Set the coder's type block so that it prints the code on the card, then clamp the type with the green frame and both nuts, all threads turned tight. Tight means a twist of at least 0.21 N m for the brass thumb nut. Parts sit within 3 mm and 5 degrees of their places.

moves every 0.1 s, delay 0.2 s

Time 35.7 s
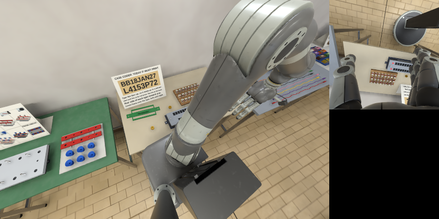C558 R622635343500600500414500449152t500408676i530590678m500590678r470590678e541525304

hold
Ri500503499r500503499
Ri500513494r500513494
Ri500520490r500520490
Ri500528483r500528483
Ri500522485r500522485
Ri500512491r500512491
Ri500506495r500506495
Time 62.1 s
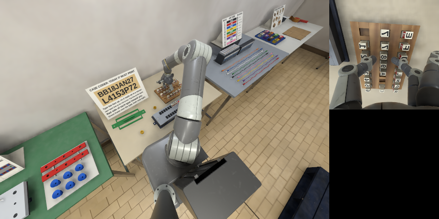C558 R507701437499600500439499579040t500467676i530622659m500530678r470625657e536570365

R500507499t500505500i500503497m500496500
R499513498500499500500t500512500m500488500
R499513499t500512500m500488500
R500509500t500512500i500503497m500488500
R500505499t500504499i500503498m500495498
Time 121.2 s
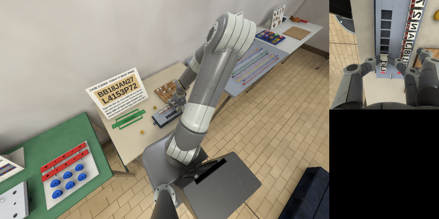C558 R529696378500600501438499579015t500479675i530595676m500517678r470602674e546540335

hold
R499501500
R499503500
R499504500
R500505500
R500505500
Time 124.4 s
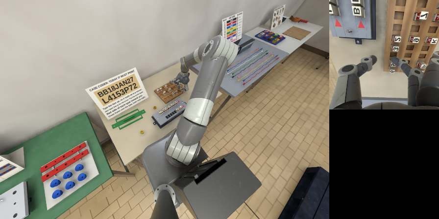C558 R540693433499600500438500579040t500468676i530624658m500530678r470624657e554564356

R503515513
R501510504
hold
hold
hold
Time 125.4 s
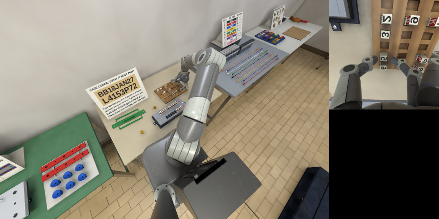C558 R543704445500600500438499579028t500473676i530623658m500524679r470625657e554579364

Rt500501499i500501499m500495498r500499501
Rt500504498i500498501m500489496r500495505
Rt500508496i500494505m500484493r500493506
R500495500i500492507m500485494r500493506
R500487500t500509497i500493505r500492506
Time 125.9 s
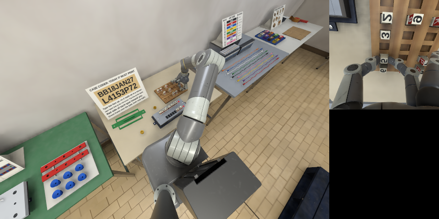C558 R543707445500600501438499579016t500479676i530622660m500518678r470623658e554580365

R500476499t500509497i500494504r500492506
R499468496i500495503r500492506
R495467482i500493504r500492505
R491472467i500493504r500493505
R488483455i500493504r500495503
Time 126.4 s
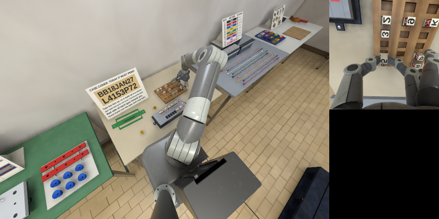C558 R543699445500600501438499579015t500479675i530610668m500517678r470613667e554574362

R486494450i500493504r500496502
R486499449r500499500
R485500449i500496502r500498501
R485500448r500496502e497477477
R486500448
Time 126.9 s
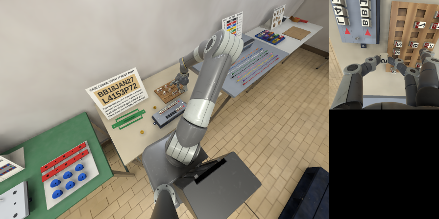C558 R537689421500600502438499579015t500479675i530600674m500517678r470603673e553554348

R486500448i500498500
R485500449r500497501
R485501449i500498501r500497501
R486503452
R491511465r500497501
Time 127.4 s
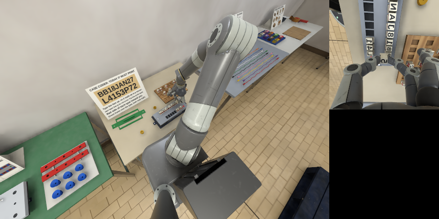C558 R530689394500600502438499579015t500479675i530596676m500517678r470600674e548541334

R495519479
R497518491
R499510498
R500504499
hold
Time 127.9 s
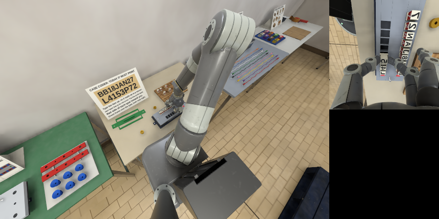C558 R525696375500600501438499579015t500479675i530595676m500517678r470595676e543538333

hold
hold
R500500501
R501502502500499500500
R501504501
R500505500
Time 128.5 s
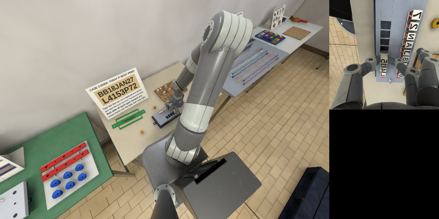C558 R525697375500600501438499579015t500479675i530595676m500517678r470595676e543539334

R500505500
R500505500
R500505500
R500504500
R500502500
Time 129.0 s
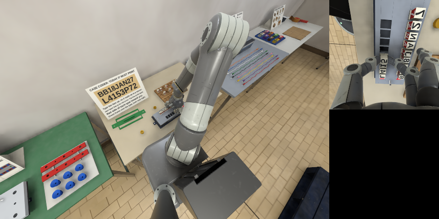C558 R525699375500600501438499578015t500479675i530595676m500517678r470595676e543541337

hold
hold
R500501500t500505499m500493498
Rt500499500m500499500
Rt500498500m500501500
Rt500497500m500503500
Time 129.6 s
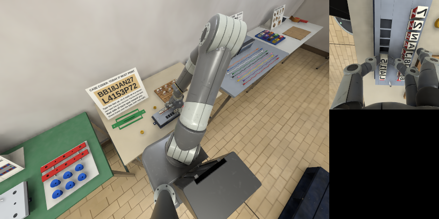C558 R525701375500600501438499578015t500479676i530595676m500518678r470595676e542541338

R500497500t500497500m500504500
R500493500t500492500i500508496m500508500r500509496
R500486504t500491500i500517491m500510500r500517491
R501482511i500517490r500517490
R503486527i500514490r500516489
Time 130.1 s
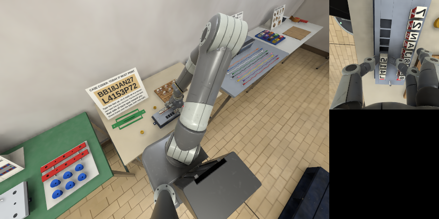C558 R525700375500600501438499578023t500476676i530595676m500521678r470595676e543541337

R504492541i500510493r500514489e514511510
R504497548i500512491r500511492
R505499548r500507494
R504500547i500505496
R505500547
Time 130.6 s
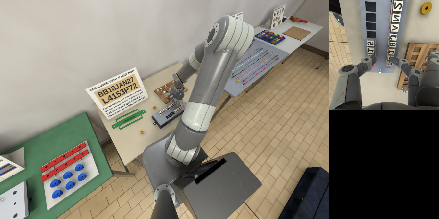C558 R526693392500600500438500578040t500467676i530620661m500530678r470621660e548543338

R505501548501501500500r500503497
R505501547r500503497
R504504546r500503497
R504508544
R504513535r500503497
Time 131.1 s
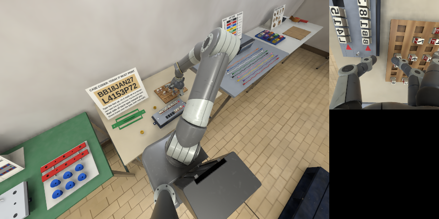C558 R529693419499600500438500579040t500467676i530624657m500530678r470620661e550556350

R503516523501501500500r500503497
R501514511
R499509503
R499504500
Rr500506495
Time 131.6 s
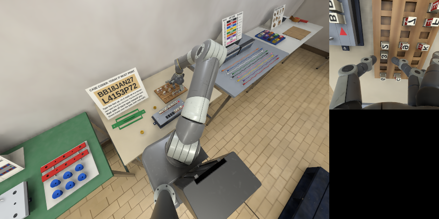C558 R530700435499600500439500579040t500467676i530624657m500530678r470616664e549569360

hold
hold
R500506499500499500500t500509500m500491500r500507493
R500513498500498500500t500512500m500488500
R500513499t500512500m500488500
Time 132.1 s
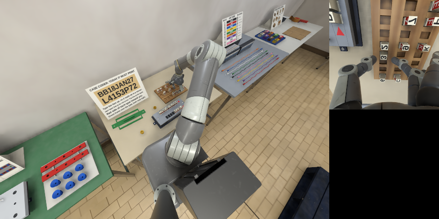C558 R530701435499600501439499579040t500467676i530624657m500530678r470618663e549569361

R500509500t500502499m500498499
R500505500t500505499i500498501m500493498r500504496
Rt500508497i500495505m500488495r500501500
Rt500510497i500493506m500485495r500496503
R500499500i500492506r500494505
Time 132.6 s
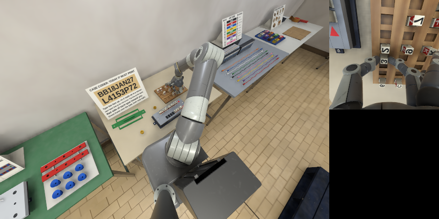C558 R530707435499600501438499578019t500478676i530624658m500520678r470619662e549572363

R500494500i500492506r500492506e503498498
R500488499i500492506r500492505e503494496
R500479499i500492505r500493504e501488493
R499471498i500492505r500494504
R498468487i500492505r500492505
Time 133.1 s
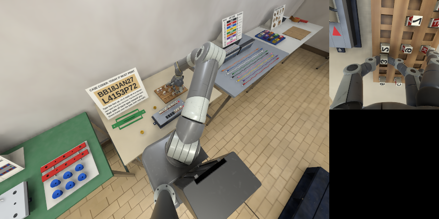C558 R530704435499600501438499578015t500479675i530613666m500517677r470611668e550571361

R496471473i500492505
R493481461i500492504r500497502
R492492455
R492498453
R492499453i500496502r500501499
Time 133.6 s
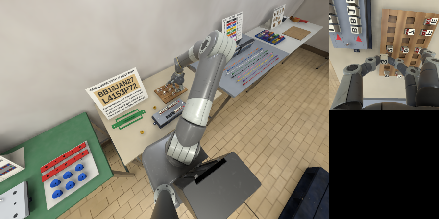C558 R528690427499600502438498578015t500479675i530602673m500517677r470601674e549556351

R493500452
R493500452499501500500e496482479
R492500452i500499500r500498501
R492500453
R492501453
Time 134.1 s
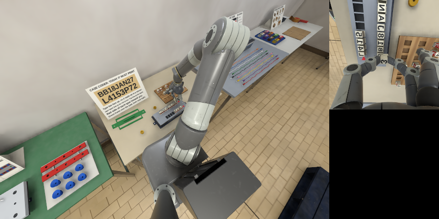C558 R524689397500600501438499579015t500479675i530595676m500517677r470602673e547543338

R492505455
R495512468r500498501
R497518483
R498516493
R500510498
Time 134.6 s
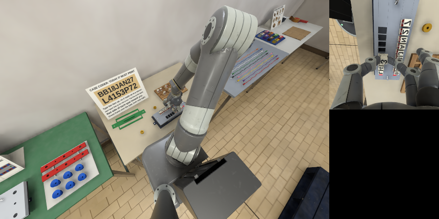C558 R521692374500600502438498579015t500479675i530594676m500517677r470600674e541536330

hold
R500501500
hold
hold
R500500500500501500500
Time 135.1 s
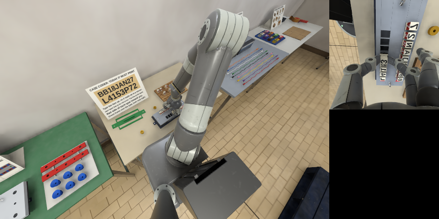C558 R520697371499600501438499579015t500479675i530594676m500517677r470599675e540538334

R499501500500502500500
R499503500500502500500
R500504500
R500505500
R500505500
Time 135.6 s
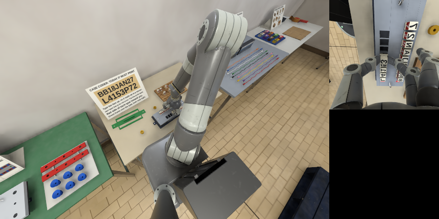C558 R520697371499600501440499580015t500479675i530594676m500517677r470599675e539538335

R500505500
R500504500
R500503500
R500502500
hold
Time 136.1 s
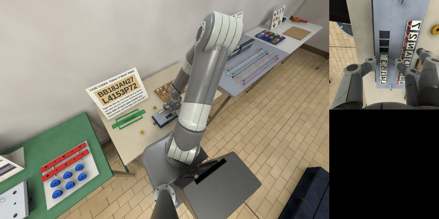C558 R520700371499600501440499580015t500479675i530594676m500517677r470599675e539540337

hold
R500500500t500507498m500490497r500499500
R500501500t500502499m500497499
Rt500499500m500501500r500501500
R500499500t500498500m500502500r500501500
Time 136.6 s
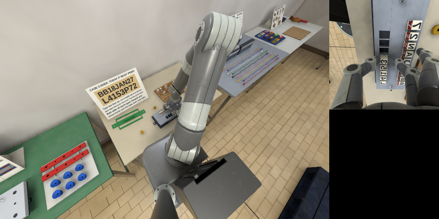C558 R520701371499600501440499580015t500479675i530594676m500518677r470599675e538540338

R500496500t500496500m500503500
R500492500t500495500m500504500
R500486505t500490500i500514493m500509500r500512492
R501482513t500492500i500517491m500509500r500514491
R502486529i500517490r500515490
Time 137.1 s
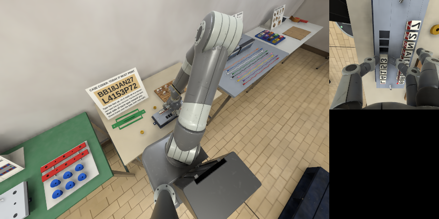C558 R520699372499600501440499580023t500476675i530594676m500521678r470599675e539539336

R502493543i500516489r500515489e514512512
R502498551i500514490r500512491
R503500551i500510492r500508493
R503500550
R503500550i500502498r500501499
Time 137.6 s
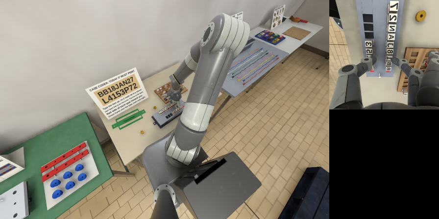C558 R521693389499600500440499580039t500468676i530619662m500530678r470621660e544542338

R503500551501499500500r500503497
R503500550i500501499r500503497
R502500550r500505496
R502500550
R503500550r500505496e499529522
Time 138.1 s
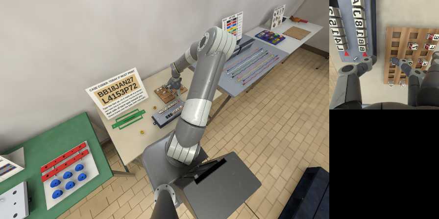C558 R522693418499600500440500580039t500468676i530624657m500530678r470620661e546555351

R503500550501499500500r500504497e497532522
R503500550r500502498e493534522
R502500550e489536523
R503503546e487538521
R503506542e485541520
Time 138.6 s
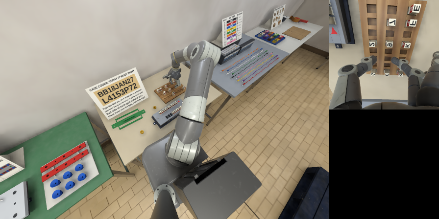C558 R523693446499600500439500579039t500468676i530624657m500530678r470625657e544573364

R502510536e485541516
R501514528e487540514
R501516517501499499500
R501512508
R501506503
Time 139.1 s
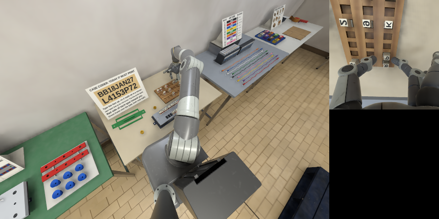C558 R524697467499600500439500579039t500468676i530625657m500530678r470623659e536596375

R500502501
hold
R500500500
hold
R501503500t500508500m500492500r500502498
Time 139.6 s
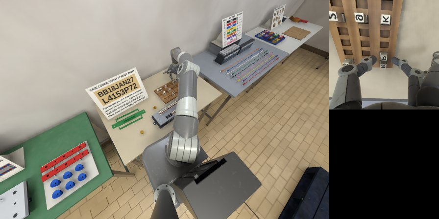C558 R524701470499600500438499579039t500468676i530625657m500530678r470623659e534602376

R501510501t500511500m500489500
R501514502t500511500m500489500
R500512501
R500507500t500503499i500499501m500495498r500502498
Rt500505498i500494505m500491497r500499501
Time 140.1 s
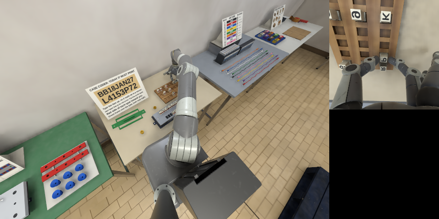C558 R525705470499600500438499579022t500476676i530625657m500521678r470622659e534605376

Rt500508497i500493506m500486495r500495504
Ri500492506r500492506
R500497500t500509497i500492506r500491507
R500492500i500492506r500492506
R500483500i500492505r500492505
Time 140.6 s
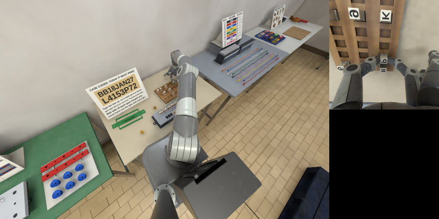C558 R525706470499600500438499579015t500479675i530617663m500517677r470615665e534606377

R500472500i500492505r500496503
R499468493i500492505r500497502
R498472480500501500500i500492505r500496502
R497477469i500492505r500499501
R496485461i500492504r500499501
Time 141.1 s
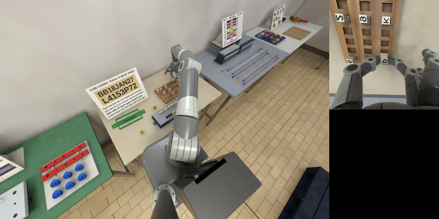C558 R524694468500600501438499579015t500479675i530605671m500518677r470607671e535597375

R496494456r500498501
R495499452r500500499e515462477
R495499450
R495499449
R495500449
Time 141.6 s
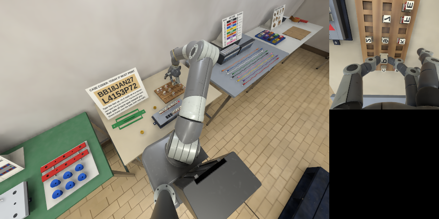C558 R522689444500600502439499579015t500479675i530596676m500518677r470601675e543570363

R494500449
R495500449
R495500450
R495500449
R495500450e499479477
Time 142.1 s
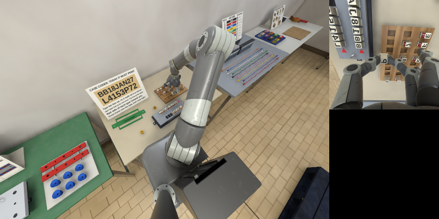C558 R520689416500600502439498579015t500479675i530596676m500518677r470601675e545553350

R495500450e499481478
R496500450
R495500450
R495501450
R495503451
